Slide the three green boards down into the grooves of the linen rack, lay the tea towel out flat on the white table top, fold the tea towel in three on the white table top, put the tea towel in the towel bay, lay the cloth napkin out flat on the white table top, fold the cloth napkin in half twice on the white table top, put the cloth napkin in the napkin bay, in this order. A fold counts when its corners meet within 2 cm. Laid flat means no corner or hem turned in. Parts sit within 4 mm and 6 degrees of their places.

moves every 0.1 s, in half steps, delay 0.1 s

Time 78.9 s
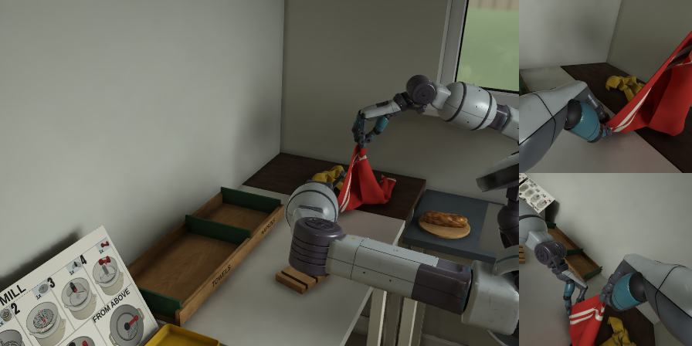C524 R589672709474597502404474507000t516562650i528559653m503562655e736664706 L567730703559571539555500416000t519453654i530439654m507437654e535675547

R506490494504492500500 L496484500502504506500
R513482489506488498500 L494470502503506510500e502482500
R517476485508484497500 L492460501503508512500
R521468481510478497500 L490448503505508516500
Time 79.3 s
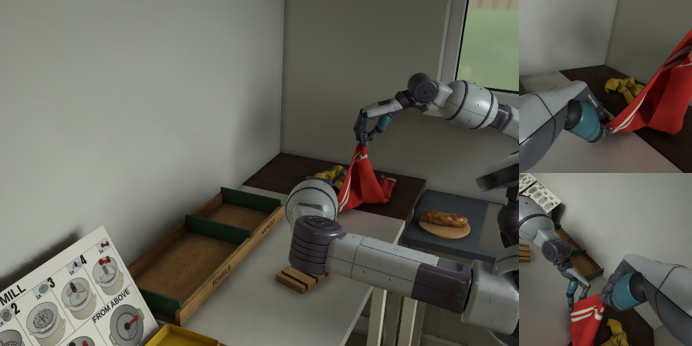C524 R591668707474597504403475498000t516562650i528559653m503562655e736663706 L566724704556574538551505414000t519453654i530439654m507437654e535673547

R521466481510476497500 L488444501505510518500
R521462481510474497500 L488436503507512520500e502470498
R521462481510474497500 L488438503505512520500
R521464481512474497500 L490434503505510520500
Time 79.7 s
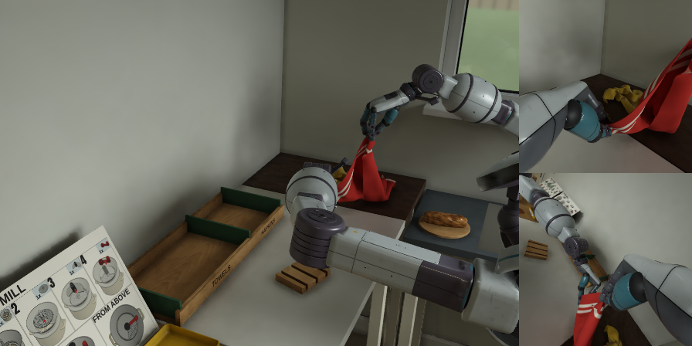C524 R595662704475597507405477482000t516562650i528559653m504562655e736662706 L563714704550579537544513411000t519452654i530439654m507437654e535669547

R519464481512476497500 L492432503505510518500
R519462481510476497500 L490430503507512518500e504474500
R517462481510476497500 L490430503507512520500
R517464483510476497500 L490430503505510520500
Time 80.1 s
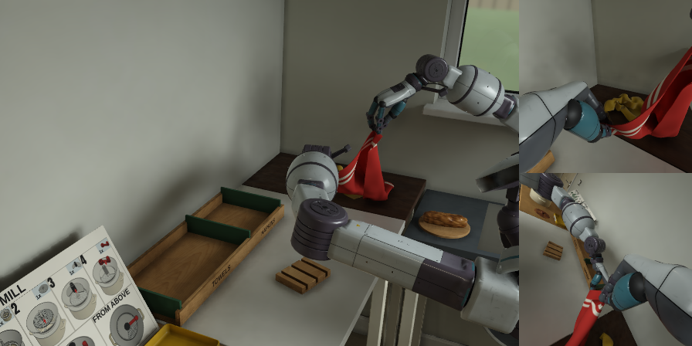C524 R599655700475596511409480464000t516562650i528559653m504562655e735659705 L561701705541584536535522409000t519452654i530439654m507437654e536664547

R517462483510476497500 L492426505505510520500
R517464483510478497500 L492428503505512520500e509474509
R515464483510478497500 L492426503507512518500
R515462483510478497500 L492424503507512518500
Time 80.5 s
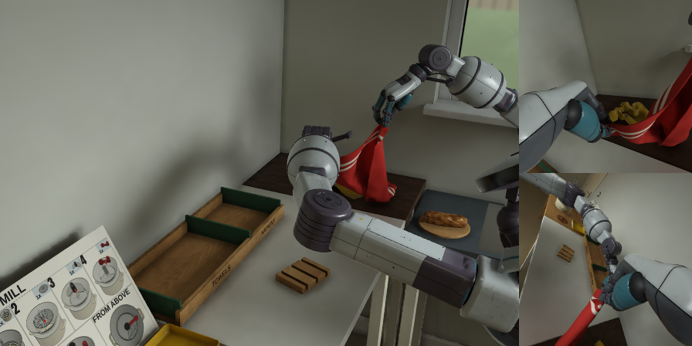C524 R603646697474596515417486446000t517562650i528559653m504562655e733653705 L558684706530588536523531407000t519452654i530439654m507437654e538657548

R515464483510478495500 L494430504505510520500e512472507
R513462485510478497500 L494424506505510520500
R513462485508480497500 L494422506507512520500t506469488e513470511
R513462485508480497500e484474497 L494420504507512520500
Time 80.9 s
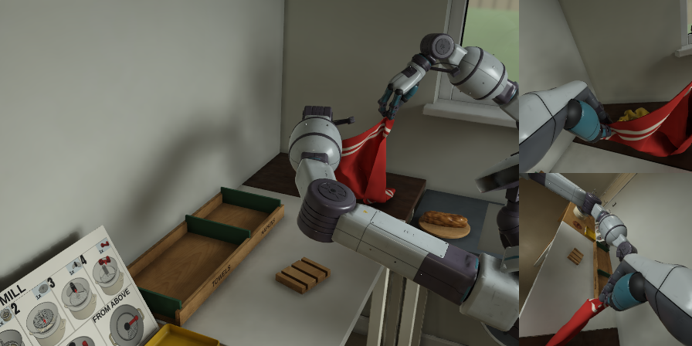C524 R606640694474595517425491435000t517562650i528559653m504562655e731650704 L557671706522590537512535407000t519452654i530439654m507437654e540653549

R511462485510480497500 L496420502507510520500e515468509
R511468487510480497500 L498426502505510518500
R507460486510482499500 L498416506505512518500e521464515
R509464487508482497500 L498420504505512520500
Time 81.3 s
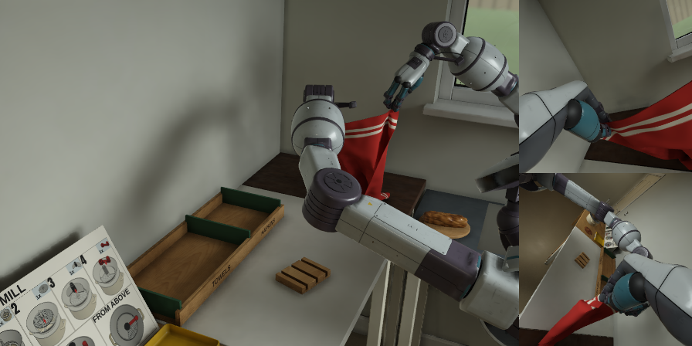C524 R608632691473594520435498424000t517562650i528559653m504562655e728645703 L555655707513591540500540408000t519452654i530439654m507437654e542647552

R509464489508482497500 L498416504507510520500
R509464489506482496500 L500420504507510520500
R507464490506484498500 L498418504507510520500e525464518
R505464490506486498500 L500420502505510520500
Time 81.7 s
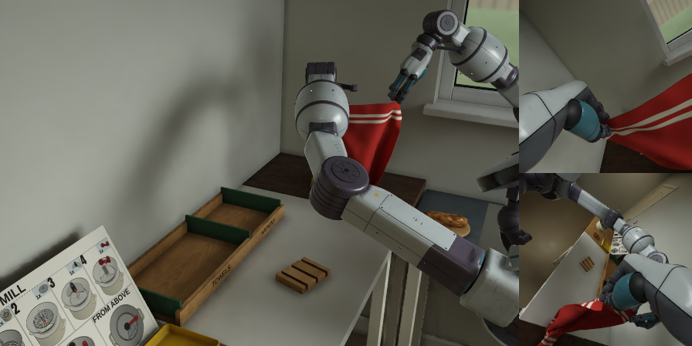C524 R610625689472593522445503417000t517562650i528559653m504562655e726639702 L555639708503591542487542410000t519452654i530439654m507437654e547641555

R503466490508488499500 L502422502505510518500
R503468490506488498500 L502430502505510516500
R501472492504490498500 L500438502505508514500e525472516
R498478496502494498500 L498450502503506512500
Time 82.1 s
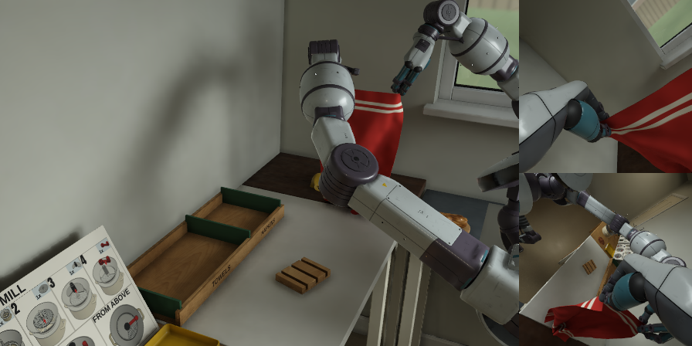C524 R611618687470593523452507412000t517562650i528559653m504562655e723633701 L554623709495589545475543413000t519452654i530439654m507437654e552635560

R498482496502496498500 L500458502503506510500
R500486498 L500470502501504508500
R500492500502498500500 L498478502502502506500
R498496500 L500488500
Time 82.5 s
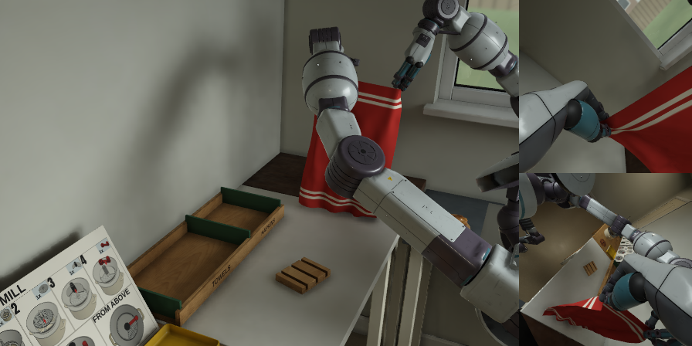C524 R610615686471593524455508411000t517562650i528559653m504562655e720630699 L554615709490588547469542415000t518452654i530439654m507437654e556631562

hold
hold
R500500500
hold
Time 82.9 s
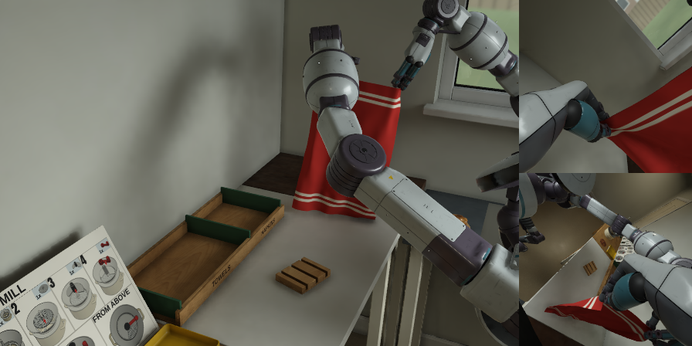C524 R610614686470592524455509411000t517562650i528559653m504562655e720630699 L554614709490587547469542415000t518452654i530439654m507437654e557630563

hold
hold
hold
hold
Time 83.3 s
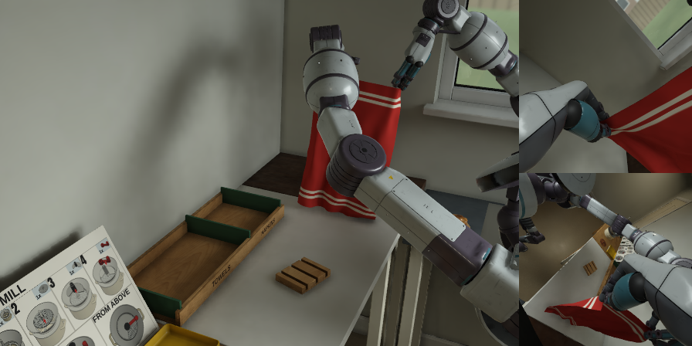C524 R610614686470592524455509411000t517562650i528559653m504562655e720630699 L554615709490588547469542415000t518452654i530439654m507437654e557630563

hold
hold
hold
hold
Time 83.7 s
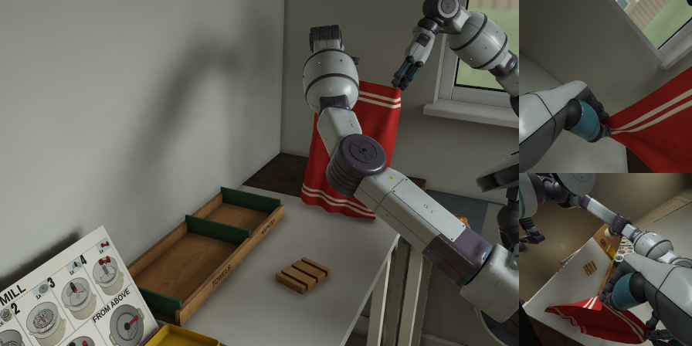C524 R610614686470592524455509411000t517562650i528559653m504562655e720630699 L554615709490588547469542415000t518452654i530439654m507437654e557630563

hold
hold
hold
hold
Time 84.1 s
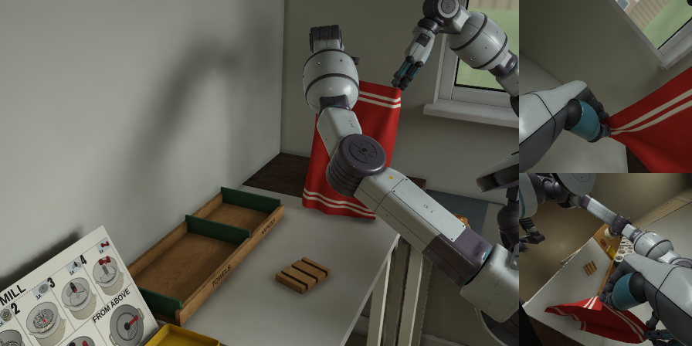C524 R610614686470592524455509411000t517562650i528559653m504562655e720630699 L554615709490588547469542415000t518452654i530439654m507437654e557630563

hold
hold
hold
hold
